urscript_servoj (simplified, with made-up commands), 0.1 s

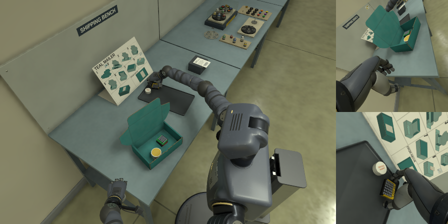R joints 49 61 -43 39 73 -42 -27, 568 -719 20, -3 -26 -97, 99 -13 1, 69, tips 14 5 125, 23 89 125, 6 89 125, -10 40 66, -21 39 60. L joints 123 40 -144 109 -13 18 98, 501 112 133, 14 -14 -98, -18 97 -17, 40, tips 14 -19 124, 21 -74 126, 4 -74 125, -13 -75 121, -27 -77 109. Torso joints 710. Base. Camera 214 411 1152, 14 -62 -77, -98 -22 -1
right: servoj([0.8632, 1.0721, -0.7552, 0.6844, 1.2806, -0.7395, -0.4766])
right: rq_move(71)
right: set_thumb([0.014, 0.005, 0.125])
right: set_index([0.023, 0.089, 0.125])
right: set_middle([0.006, 0.089, 0.125])
right: set_ring([-0.010, 0.040, 0.066])
right: set_little([-0.021, 0.039, 0.060])
left: servoj([2.1384, 0.7045, -2.5179, 1.9025, -0.2348, 0.3099, 1.7129])
left: rq_move(149)
left: set_thumb([0.014, -0.019, 0.124])
left: set_index([0.021, -0.074, 0.126])
left: set_middle([0.004, -0.074, 0.125])
left: set_ring([-0.013, -0.075, 0.121])
left: set_little([-0.027, -0.077, 0.109])
set_torso([0.710])
set_base([0.000, 0.000, 0.0000])

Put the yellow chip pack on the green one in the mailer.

right: servoj([0.8662, 1.0683, -0.7568, 0.6780, 1.2793, -0.7430, -0.4802])
right: rq_move(117)
right: set_thumb([0.015, 0.016, 0.125])
right: set_index([0.023, 0.078, 0.125])
right: set_middle([0.006, 0.077, 0.125])
right: set_ring([-0.010, 0.041, 0.065])
right: set_little([-0.021, 0.040, 0.059])
left: servoj([2.1383, 0.7032, -2.5177, 1.9017, -0.2344, 0.3101, 1.7136])
left: set_thumb([0.015, -0.019, 0.124])
left: set_index([0.021, -0.074, 0.125])
left: set_little([-0.028, -0.077, 0.109])
set_base([0.000, 0.000, 0.0001])
